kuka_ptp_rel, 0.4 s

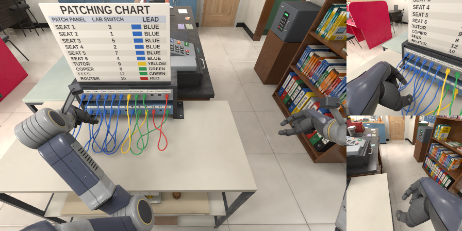R joints 77 36 -41 114 47 -91 34, 458 -368 1061, 28 45 -85, 85 -53 0, 15, tips 15 26 124, 15 68 126, 6 43 74, -10 40 66, -21 39 60. L joints -33 35 57 121 -17 -90 24, 504 288 1058, 46 -33 -83, -60 -80 -2, 15, tips 15 -26 125, 15 -68 126, 6 -44 74, -10 -40 66, -21 -39 60. Torso joints 632. Base. Head 0 47. Camera 112 -1 1493, 68 0 -73, 0 -100 0

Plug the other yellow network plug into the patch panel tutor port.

R: GRIP(15.4)
L: PTP_REL {A1 21.31, A2 5.57, A3 2.52, A4 -2.72, A5 16.49, A6 -16.85, A7 -25.98}
